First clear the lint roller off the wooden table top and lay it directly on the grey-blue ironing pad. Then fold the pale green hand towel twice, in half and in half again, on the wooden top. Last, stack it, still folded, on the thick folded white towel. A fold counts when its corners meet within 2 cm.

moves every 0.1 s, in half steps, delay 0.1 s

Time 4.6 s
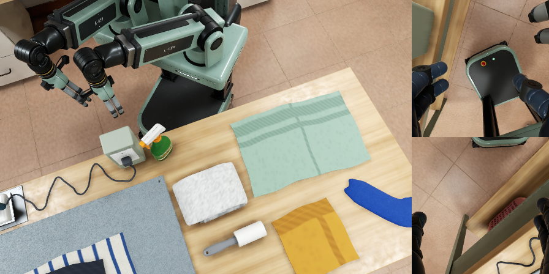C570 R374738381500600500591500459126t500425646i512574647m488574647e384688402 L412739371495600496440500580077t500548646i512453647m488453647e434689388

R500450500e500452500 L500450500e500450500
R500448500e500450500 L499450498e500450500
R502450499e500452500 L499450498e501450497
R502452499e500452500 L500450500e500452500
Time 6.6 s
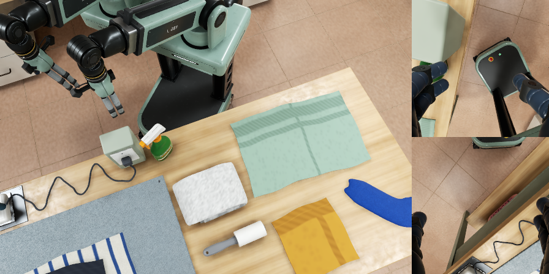C570 R374714381500600500591500459126t500425646i512574647m488574647e384663402 L424711357494600497448500586078t500548646i512453647m488453647e441661378

L594476396499520498500
L597482397499520498500
L598488399499518498500
L600494400500512496500
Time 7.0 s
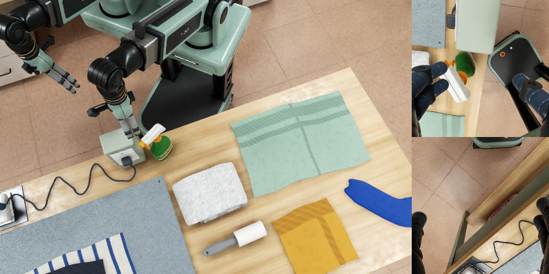C570 R374714381500600500591500459126t500425646i512574647m488574647e384663402 L441707340495600498459499591078t500548646i512453647m488453647e453657363

L600500400
L601506402502502493500
L602510404502500493500
L603514406502500493500
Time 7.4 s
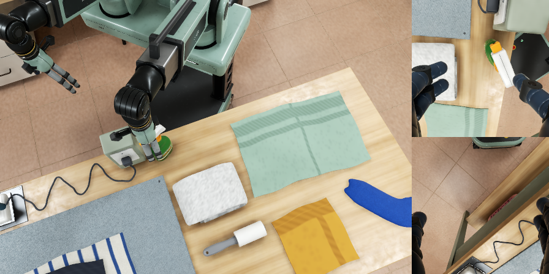C570 R374714381500600500591500459126t500425646i512574647m488574647e384663402 L458708323497600500463499593078t500548646i512453647m488453647e465656347

L603518408500500494500
L603522408500500494500
L603524408500500494500
L601530408502500493500
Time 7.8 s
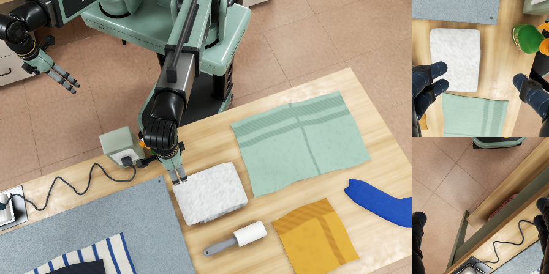C570 R374714381500600500591500459126t500425646i512574647m488574647e384663402 L476711307500600501463499593078t500548646i512453647m488453647e477658332

L602536410502500493500
L599546412502500493500
L596554415499500492500
L593564418497500493500
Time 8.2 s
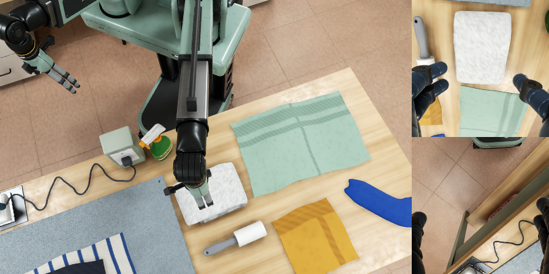C570 R374714381500600500591500459126t500425646i512574647m488574647e384663402 L493718291504600502463499593078t500548646i512453647m488453647e490662316

L590572422496498491500
L585580426496498491500
L580588430494500491500
L576592431494500491500
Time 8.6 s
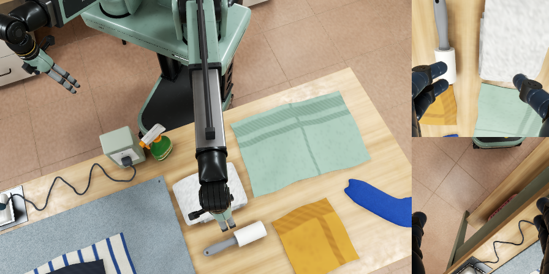C570 R374714381500600500591500459126t500425646i512574647m488574647e384663402 L509731277508600501462502593078t500548646i512453647m488453647e501672303

L573596435494500491500
L568592439496500491500
L562586445496500491500
L549568455495500493500
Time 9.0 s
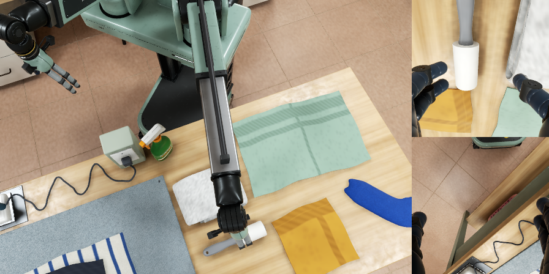C570 R374714381500600500591500459126t500425646i512574647m488574647e384663402 L521747266513599499463506593078t500548646i512453647m488453647e509686293

L537548468496500495500
L521526483
hold
L501502497
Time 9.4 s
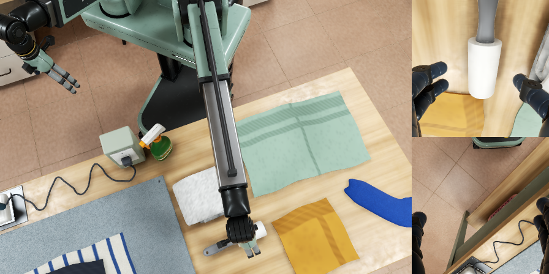C570 R374714381500600500591500459126t500425646i512574647m488574647e384663402 L527756261516599498463508592078t500548646i512453647m488453647e514695287

hold
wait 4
L498494501
hold
hold
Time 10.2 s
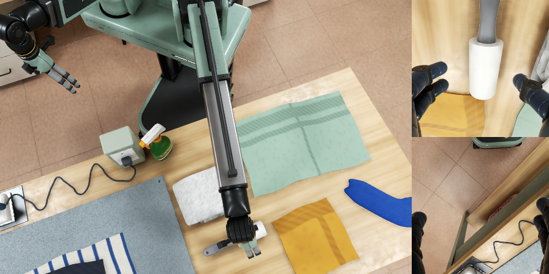C570 R374714381500600500591500459126t500425646i512574647m488574647e384663402 L528756261516599497463508592078t500548646i512453647m488453647e514695287

hold
hold
L498510501
L499524503497500499500
L497542503
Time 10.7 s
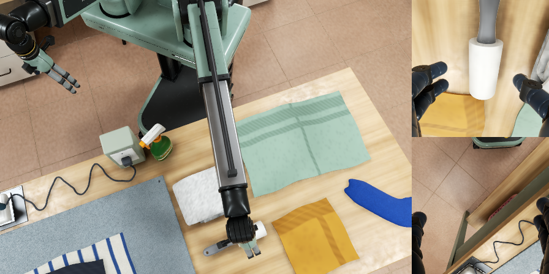C570 R374714381500600500591500459126t500425646i512574647m488574647e384663402 L527756261516599497463508592078t500548646i512453647m488453647e514695287

L497554503
L497560503499500498500
L496558501
L498548501
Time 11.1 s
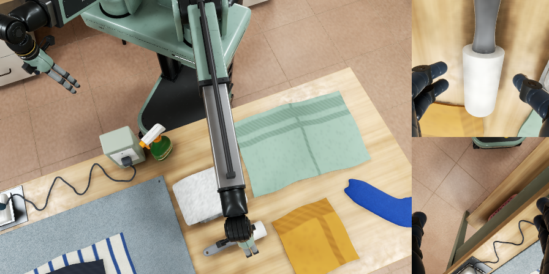C570 R374714381500600500591500459126t500425646i512574647m488574647e384663402 L527766261517599496463510592078t500548646i512453647m488453647e513703288

L498538501
hold
L501510502
hold
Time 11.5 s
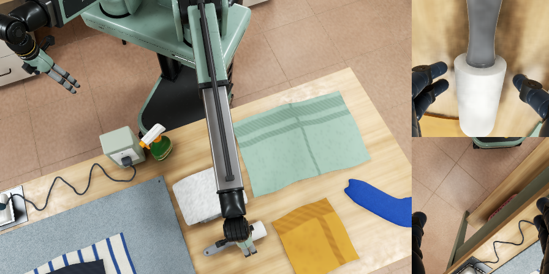C570 R374714381500600500591500459126t500425646i512574647m488574647e384663402 L527772261517598496463510592078t500548646i512453647m488453647e513709288

Lt500494500i500506500m500506500
L498498501t500488500i500512500m500512500
hold
Lt500489500i500512500m500512500
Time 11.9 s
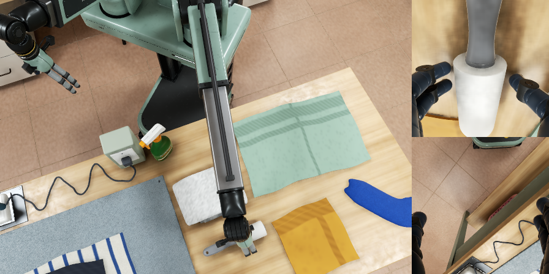C570 R374714381500600500591500459126t500425646i512574647m488574647e384663402 L527772261517598496463510592064t500541646i512460647m488460647e513709288

Lt500497500i500502500m500502500
Lt500495499i500504499m500504499
Lt500489497i500509498m500509498
Lt500483496i500514497m500514497
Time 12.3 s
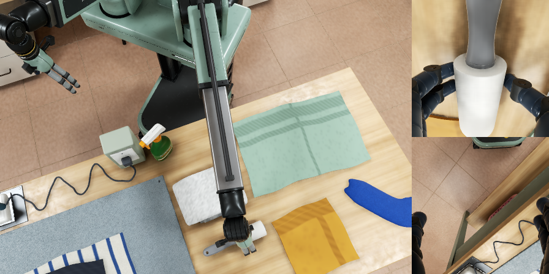C570 R374714381500600500591500459126t500425646i512574647m488574647e384663402 L527772261517598496463510592050t500534645i512467646m488467646e513709288

Lt500485496m500513498
Lt500484497i500512498m500513498
Lt500484496m500513498
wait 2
L500478500
L500456500
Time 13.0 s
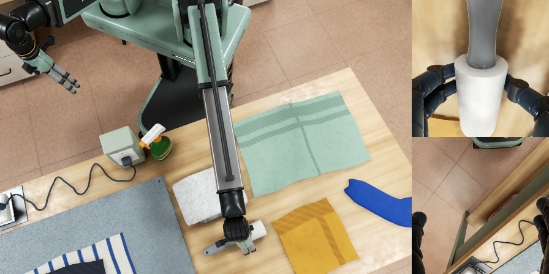C570 R374714381500600500591500459126t500425646i512574647m488574647e384663402 L527772261517598496463510592043t500531645i512470646m488469646e513709288

L496422500
L487404501500502500500
L471412498500516500500
L457438500500530500500
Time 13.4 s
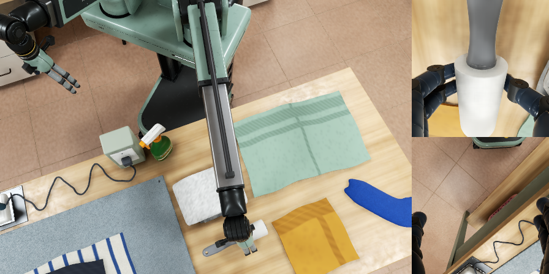C570 R374714381500600500591500459126t500425646i512574647m488574647e384663402 L526762261517598496463510592043t500531645i512470646m488469646e513701288

L444468499500540500500
L435484498500546500500
L429496496500548500500
L429498496500548500500
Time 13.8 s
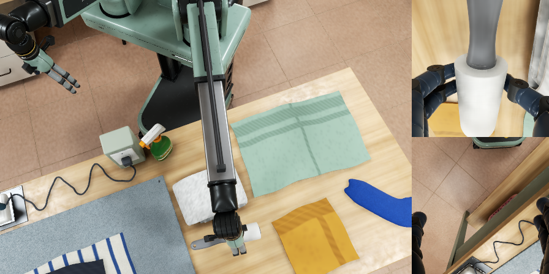C570 R374714381500600500591500459126t500425646i512574647m488574647e384663402 L518754261516598493483510598043t500531645i512470646m488469646e506694290

L428500496500548500500
L428498496500548500500
L428498496500548500500
L428498496500548500500
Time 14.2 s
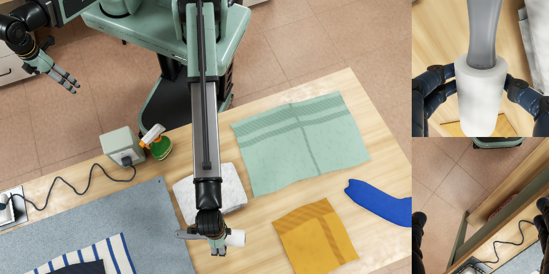C570 R374714381500600500591500459126t500425646i512574647m488574647e384663402 L506754260513598489511510599043t500531645i512470646m488469646e497694292

L428498496500548500500
L428498498500548500500
L428498498501548502500
L430500497501546502500
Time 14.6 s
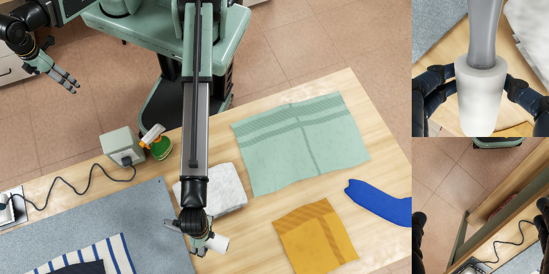C570 R374714381500600500591500459126t500425646i512574647m488574647e384663402 L493755259509598485539510592043t500531645i512470646m488469646e488694293

L429500496499546503500
L429498496498548501500
L429498496498548501500
L428498496500548500500
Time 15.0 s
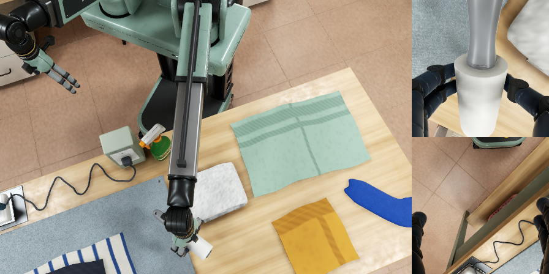C570 R374714381500600500591500459126t500425646i512574647m488574647e384663402 L481755258504599483563510577043t500531645i512470646m488469646e481695293

L429498496500548500500
L428500496500548500500
L432502497500548500500
L438510496500546500500
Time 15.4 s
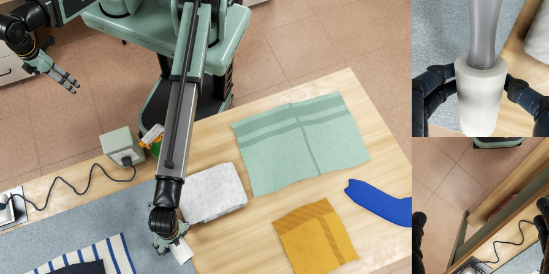C570 R374714381500600500591500459126t500425646i512574647m488574647e384663402 L469755257499598483582510556043t500531645i512470646m488469646e472695293

L452532498500534500500
L467556498500520500500
L480562499
L492556501
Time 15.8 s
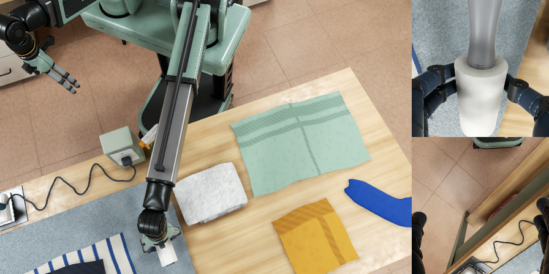C570 R374714381500600500591500459126t500425646i512574647m488574647e384663402 L459760257496599483592510537043t500531645i512470646m488469646e466699291

L498540501
L501532502
L500518500
hold
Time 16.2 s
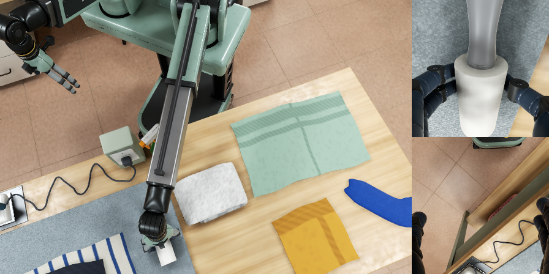C570 R374714381500600500591500459126t500425646i512574647m488574647e384663402 L458769257496599484593510536043t500531645i512470646m488469646e466706291

L501502502
hold
hold
hold
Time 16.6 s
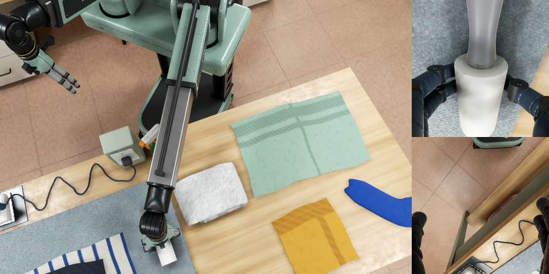C570 R374714381500600500591500459126t500425646i512574647m488574647e384663402 L458770257496599483593510536043t500531645i512470646m488469646e466708291

hold
L500500500t500481495i500514497m500516496
L500504500t500482495m500515496
Lt500494499i500505499m500505499
L500504500t500501500i500499500m500499500
Lt500504500i500496500m500496500
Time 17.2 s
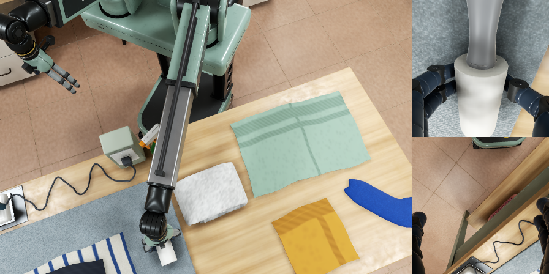C570 R374714381500600500591500459126t500425646i512574647m488574647e384663402 L458770257496599483593510536044t500531645i512470646m488469646e466708291

Lt500505500i500495500m500495500
Lt500512500i500488500m500488500
Lt500513500i500490500m500491500
Lt500513500
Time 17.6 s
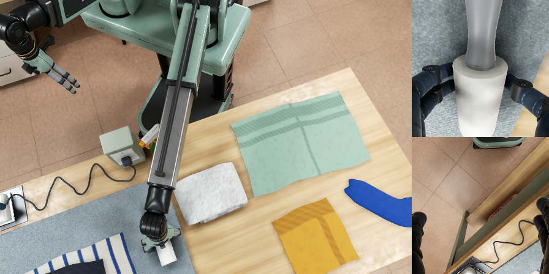C570 R374714381500600500591500459126t500425646i512574647m488574647e384663402 L458771257496599483593510536058t500538645i512463646m488462646e466708291

Lt500510500
hold
L500496500
L500482500t500501500
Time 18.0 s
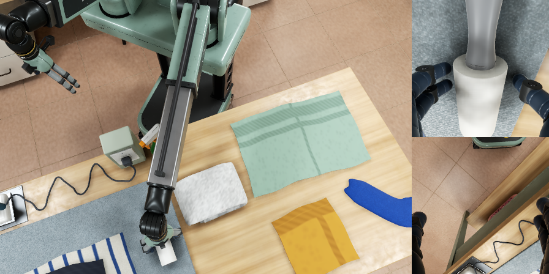C570 R374714381500600500591500459126t500425646i512574647m488574647e384663402 L458771257496599484593510536072t500548645i512458646m488458646e466708291

L500460500t500500501
L503430503t500495500
L509408507t500494500i500504500m500504500
L536404520502502499500
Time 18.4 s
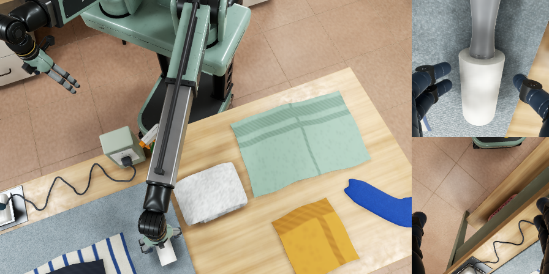C570 R374714381500600500591500459126t500425646i512574647m488574647e384663402 L459764257496599483593510536071t500547645i512458646m488458646e466704291

L566418536t500495500
L595444551506502498500t500498500
L610468560506500500500t500491500i500506500m500506500
L617484563508500499500t500497500i500502500m500502500
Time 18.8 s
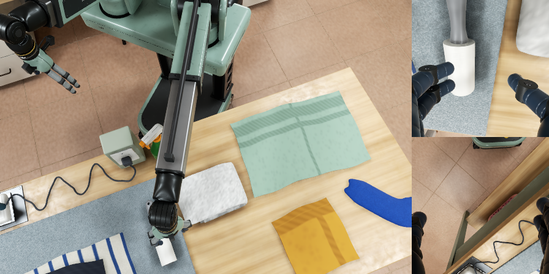C570 R374714381500600500591500459126t500425646i512574647m488574647e384663402 L470751263496599485593509535063t500542645i512462646m488462646e474692296

L617490563507500497500t500491500i500506500m500506500
L618492565507502497500t500502500i500498500m500498500
L617492563507502497500t500502500
L618492565507500497500
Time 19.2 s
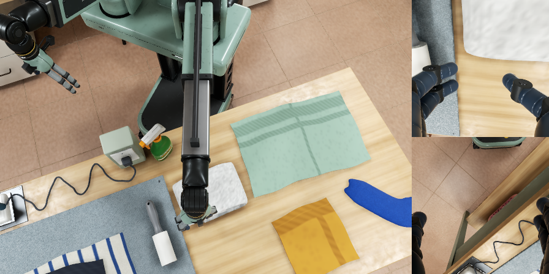C570 R374714381500600500591500458126t500425646i512574647m488574647e384663402 L491749274497599489593507535054t500536645i512465646m488465646e490689305

L617490563507500497500
L617490563507500497500
L617492563507500497500
L618494565507500497500
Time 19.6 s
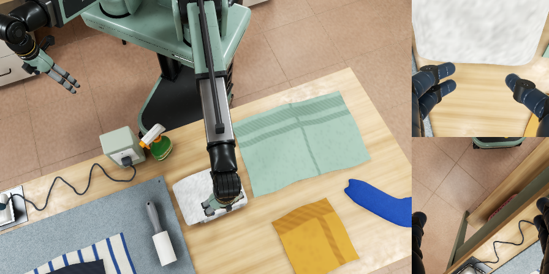C570 R374714381500600500591500459126t500425646i512574647m488574647e384663402 L511748285498600493593504535059t500539645i512463646m488463646e507688313

L618496565507502497500
L620498564507502497500
L619500563
L617502563506500498500
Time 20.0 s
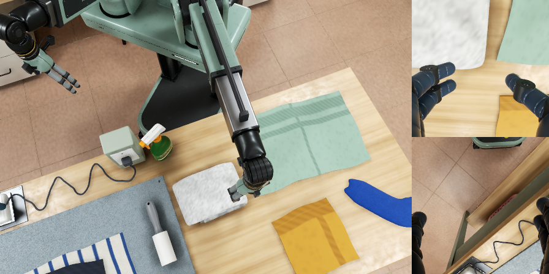C570 R374714381500600500591500459126t500425646i512574647m488574647e384663402 L532748296499600497594502535059t500539645i512463646m488463646e523688321

L617504563506500498500
L618508565
L618510565
L616514566
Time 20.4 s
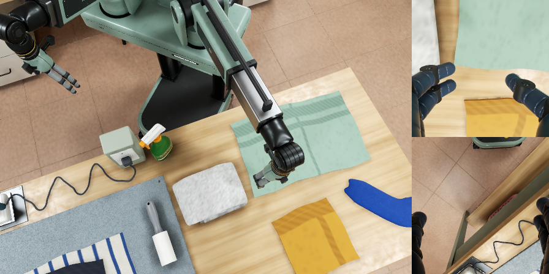C570 R374714381500600500591500459126t500425646i512574647m488574647e384663402 L552749307499600499594501534059t500539645i512463646m488463646e539688329

L616516564
L616518564
L617520563
L617520563
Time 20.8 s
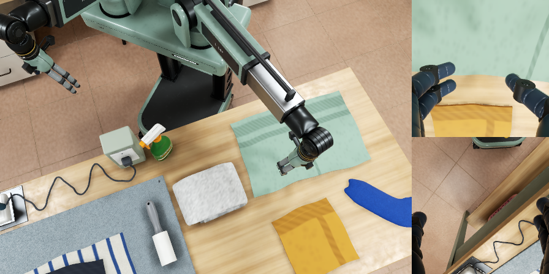C570 R374714381500600500591500459126t500425646i512574647m488574647e384663402 L572752318499600500594501534059t500539645i512463646m488463646e556691338

L616522564
L616522564
L615522562
L610520560
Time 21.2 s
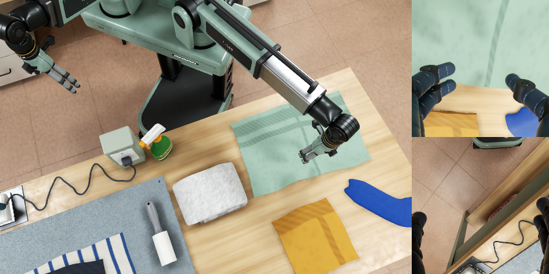C570 R374714381500600500591500459126t500425646i512574647m488574647e384663402 L592756329499600500594501534059t500539645i512463646m488463646e573694346

L599518554
L578514545
L556510532
L531506518
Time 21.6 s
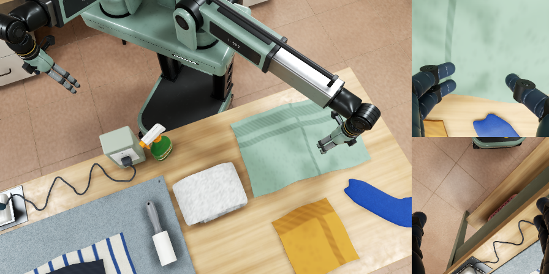C570 R375714381500600500591500459126t500425646i512574647m488574647e384663402 L609759338499600500594501534059t500539645i512463646m488463646e589697354

hold
hold
hold
hold
L510506505
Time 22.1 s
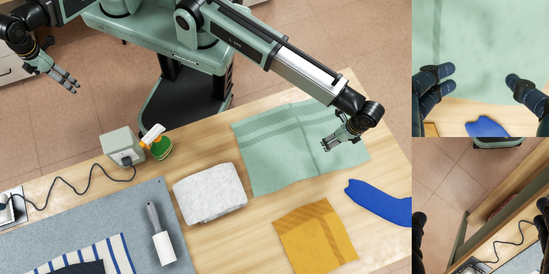C570 R374714381500600500591500459126t500425646i512574647m488574647e384663402 L612760340500600500594500534059t500539645i512463646m488463646e592698355

L524516508
L542532514
L552542516
L550548517500498500500
